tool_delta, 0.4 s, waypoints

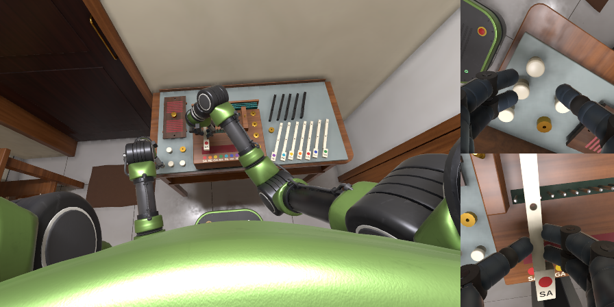R -103 747 383, 9 100 3, 99 -9 7, 6, tips 0 -12 143, 12 11 146, -12 11 146. L -312 812 291, 0 100 0, -50 0 87, 35, tips 0 26 145, 12 -26 146, -12 -26 146. Base. Camera 918, 0 93 36, 100 0 0

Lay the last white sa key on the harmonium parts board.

R496612504500499509494t500518492i500484493m500482492 L500500500500500500501t500500500i500500500m500500500 B500500500
